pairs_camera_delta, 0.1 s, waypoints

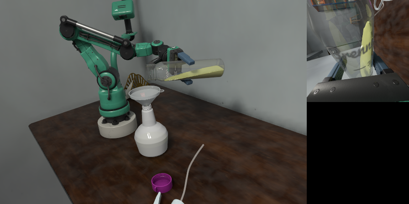R 101 -87 761, 48 53 -70, 0 80 60, 55. Camera 463, -13 -92 -38

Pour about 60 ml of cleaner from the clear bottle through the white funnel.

position x=+0 y=-1 z=+0 rotation rx=+0.1 ry=+0.4 rz=-1.1 grip=-10
